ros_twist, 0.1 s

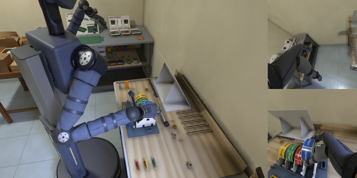R 291 -379 164, 47 48 -74, 78 -61 10, 85, tips 13 -2 126, 30 98 127, 2 97 129, -14 120 117, -31 110 99. L 528 295 421, 0 0 -100, -100 0 0, 96, tips 15 12 123, 21 -106 124, 4 -106 125, -13 -107 122, -28 -104 102. Base. Camera -305 -808 891, 58 53 -62, 67 -75 -1

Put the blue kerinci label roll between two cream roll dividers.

right_twist: {linear: {x: -0.003, y: 0.004, z: -0.031}, angular: {x: 0.00, y: 0.00, z: 0.00}}
right_gripper: {position: 0.070}
right_thumb: {thumb_x: 0.000, thumb_y: 0.000, thumb_z: 0.000}
right_index: {index_x: 0.000, index_y: 0.000, index_z: 0.000}
right_middle: {middle_x: 0.000, middle_y: 0.000, middle_z: 0.000}
right_ring: {ring_x: 0.000, ring_y: 0.000, ring_z: 0.000}
right_little: {little_x: 0.000, little_y: 0.000, little_z: 0.000}
left_twist: {linear: {x: 0.000, y: 0.000, z: 0.000}, angular: {x: 0.00, y: 0.00, z: 0.00}}
left_gripper: {position: 0.096}
left_thumb: {thumb_x: 0.000, thumb_y: 0.000, thumb_z: 0.000}
left_index: {index_x: 0.000, index_y: 0.000, index_z: 0.000}
left_middle: {middle_x: 0.000, middle_y: 0.000, middle_z: 0.000}
left_ring: {ring_x: 0.000, ring_y: 0.000, ring_z: 0.000}
left_little: {little_x: 0.000, little_y: 0.000, little_z: 0.000}
cmd_vel: {linear: {x: 0.000, y: 0.000}, angular: {z: 0.00}}
